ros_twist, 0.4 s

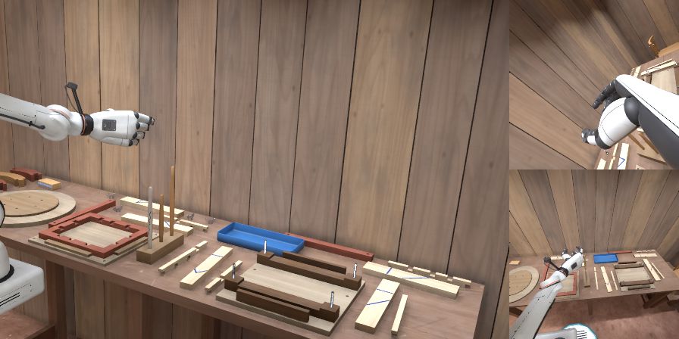R 581 -126 451, 96 19 -20, 21 -98 4, 37, tips 22 26 177, 21 107 178, 9 62 106, -14 57 94, -30 55 85. Base. Camera -817 -1194 790, 88 40 -27, 43 -90 6

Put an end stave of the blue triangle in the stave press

twist: {linear: {x: 0.000, y: 0.001, z: -0.001}, angular: {x: 0.00, y: 0.00, z: 0.00}}
gripper: {position: 0.037}
thumb: {thumb_x: 0.000, thumb_y: 0.000, thumb_z: 0.000}
index: {index_x: 0.000, index_y: 0.000, index_z: 0.000}
middle: {middle_x: 0.000, middle_y: 0.000, middle_z: 0.000}
ring: {ring_x: 0.000, ring_y: 0.000, ring_z: 0.000}
little: {little_x: 0.000, little_y: 0.000, little_z: 0.000}
cmd_vel: {linear: {x: 0.004, y: 0.111}, angular: {z: 0.004}}
